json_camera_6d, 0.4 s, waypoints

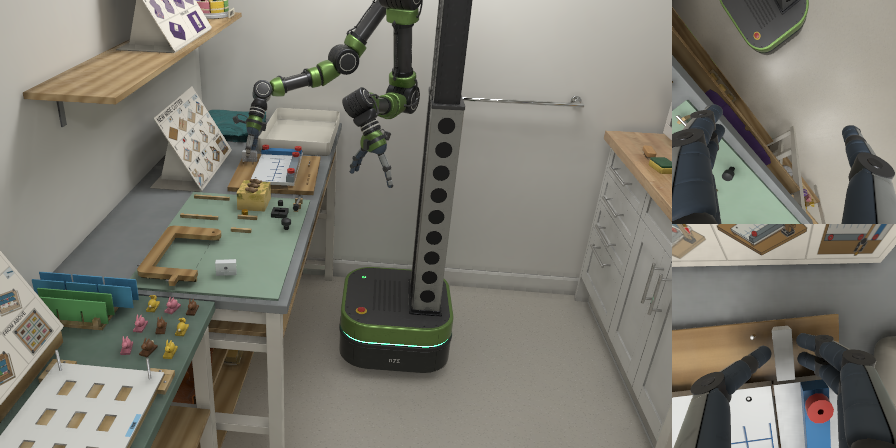R -339 -284 2464, -24 82 52, 6 -52 85, 28, tips 0 -23 144, 12 22 146, -12 22 146. L 114 -154 2008, -2 86 51, 73 36 -58, 126, tips 0 75 145, 12 -74 147, -12 -74 147. Base. Camera 949, 3 -89 -46
{"right": {"position": [-0.339, -0.284, 2.464], "rotation": [-0.969, -0.233, -0.075, 0.059, -0.521, 0.852], "gripper": 0.028, "thumb": [0.000, -0.023, 0.144], "index": [0.012, 0.022, 0.146], "middle": [-0.012, 0.022, 0.146]}, "left": {"position": [0.114, -0.154, 2.008], "rotation": [0.687, -0.360, 0.631, 0.727, 0.365, -0.582], "gripper": 0.126, "thumb": [0.000, 0.075, 0.145], "index": [0.012, -0.074, 0.147], "middle": [-0.012, -0.074, 0.147]}, "base": [0.000, 0.000, 0.000]}

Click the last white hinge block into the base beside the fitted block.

{"right": {"position": [-0.337, -0.293, 2.459], "rotation": [-0.971, -0.227, -0.077, 0.058, -0.532, 0.845], "gripper": 0.030, "thumb": [0.000, -0.025, 0.146], "index": [0.012, 0.024, 0.146], "middle": [-0.012, 0.023, 0.146]}, "left": {"position": [0.115, -0.154, 2.008], "rotation": [0.687, -0.360, 0.632, 0.727, 0.365, -0.582], "gripper": 0.126, "thumb": [0.000, 0.075, 0.145], "index": [0.012, -0.074, 0.147], "middle": [-0.012, -0.074, 0.147]}, "base": [0.000, 0.000, 0.000]}
